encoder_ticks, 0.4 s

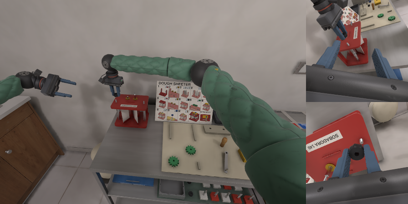R joints 91 14 -93 73 91 -87 -94, 906 77 1108, -1 0 -100, 45 89 -1, 28. L joints 75 56 -75 82 152 -73 61, 855 302 1197, -11 -95 -31, -79 27 -55, 65. Torso joints 794. Base. Camera 154 -11 1568, 79 -17 -59, -20 -98 1
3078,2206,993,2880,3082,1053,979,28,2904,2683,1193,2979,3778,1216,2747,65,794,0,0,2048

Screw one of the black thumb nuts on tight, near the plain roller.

3060,2191,991,2858,3070,1067,972,18,2904,2683,1193,2979,3778,1216,2747,65,794,0,0,2048
